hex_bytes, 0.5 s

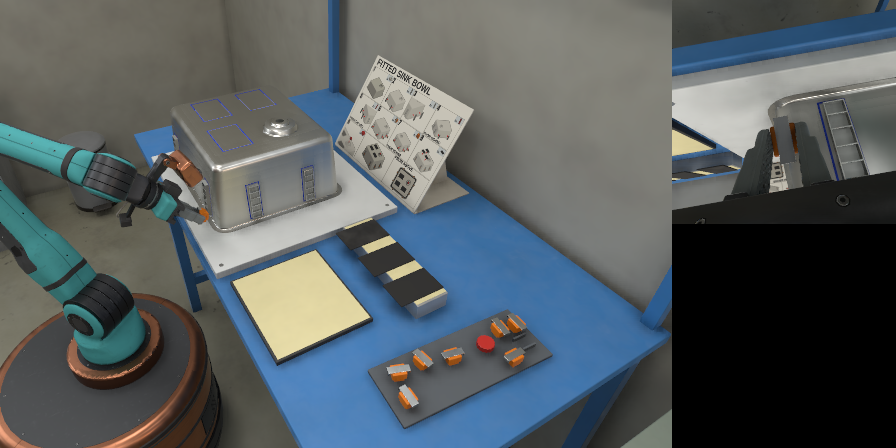R -330 727 936, 57 73 39, -57 1 82, 23. Base. Camera 794, 0 63 78, 100 0 0

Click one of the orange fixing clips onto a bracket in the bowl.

7A3A7C86F89368087EFF0800800800
